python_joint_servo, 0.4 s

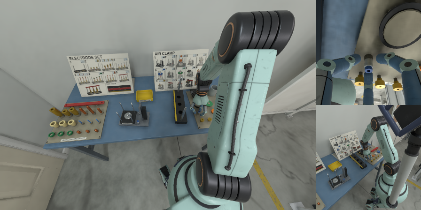R joints 33 28 115 -8 45 93, 278 -241 892, -31 0 -95, -47 -87 15, 33, tips 0 -24 146, 21 12 146, -21 12 147. Torso joints 280. Base. Head -24 54. Camera 39 180 1520, 53 -24 -81, -41 -91 0
arm.servo_j([0.568, 0.494, 2.014, -0.139, 0.790, 1.625])
arm.gripper.move(0.033)
arm.move_thumb(0.000, -0.024, 0.146)
arm.move_index(0.021, 0.012, 0.146)
arm.move_middle(-0.021, 0.012, 0.147)
torso.move(0.280)
base.move(0.000, 0.000, 0.000)
head.move(-0.419, 0.948)

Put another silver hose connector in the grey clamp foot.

arm.servo_j([0.568, 0.499, 2.012, -0.140, 0.786, 1.625])
arm.gripper.move(0.024)
arm.move_thumb(0.000, -0.020, 0.146)
arm.move_index(0.017, 0.010, 0.146)
arm.move_middle(-0.017, 0.009, 0.147)
